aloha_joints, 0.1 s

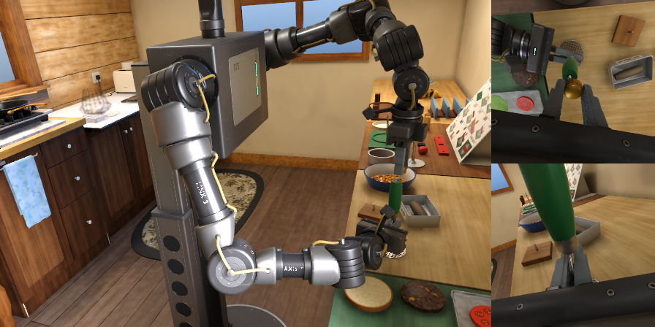R joints 18 16 -26 84 -48 5 -162, 528 -9 76, 34 93 -14, 94 -34 0, 5. L joints 108 -6 -110 79 -72 22 159, 529 -21 242, 0 1 -100, 28 96 1, 25. Torso joints 830. Base. Camera 493 -923 632, -35 85 -39, 93 35 -7
[1.885, -0.106, -1.928, 1.383, -1.248, 0.381, 2.778, 0.23, 0.314, 0.281, -0.449, 1.472, -0.842, 0.094, -2.834, 0.05, 0.830, 0.000, 0.000, 0.000]

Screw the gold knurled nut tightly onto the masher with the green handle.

[1.864, -0.115, -1.933, 1.393, -1.233, 0.361, 2.798, 0.14, 0.314, 0.281, -0.449, 1.471, -0.841, 0.096, -2.835, 0.00, 0.831, 0.000, 0.000, 0.000]
